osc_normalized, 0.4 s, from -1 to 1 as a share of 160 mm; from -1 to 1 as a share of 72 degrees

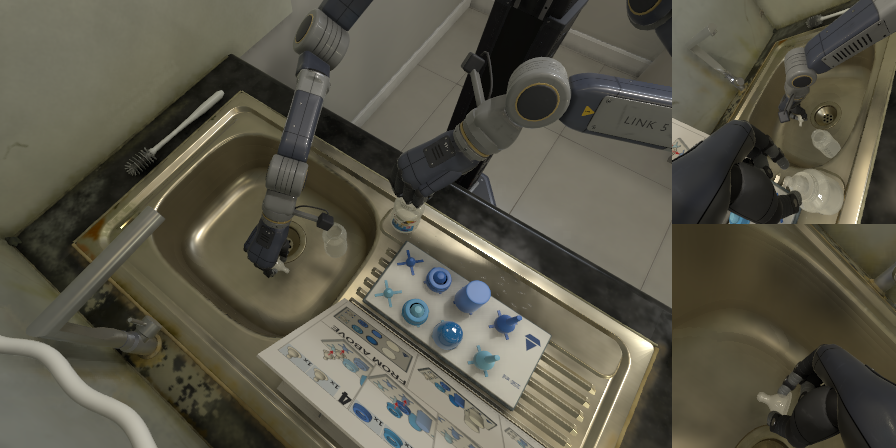R 664 -91 50, 0 1 -100, 99 16 0, 9, tips 15 30 124, 15 63 125, 7 45 64, -10 41 57, -22 41 52. L 442 75 287, 0 0 -100, -82 58 0, 15, tips 15 -26 124, 15 -69 125, 6 -43 74, -10 -40 66, -21 -39 59. Base. Camera 748 197 835, -28 -30 -91, -66 75 -4

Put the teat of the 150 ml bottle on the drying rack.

[-0.031, 0.011, 0.330, 0.041, 0.011, 0.007, 1.00, 0.000, 0.000, 0.000, 0.000, 0.000, 0.000, 0.000, 0.000, 0.000, 0.000, 0.000, 0.000, 0.000, 0.000, 0.000, -0.003, 0.000, 0.147, 0.000, 0.000, 0.000, 0.68, 0.000, 0.000, 0.000, 0.000, 0.000, 0.000, 0.000, 0.000, 0.000, 0.000, 0.000, 0.000, 0.000, 0.000, 0.000, 0.000, 0.000, 0.000]
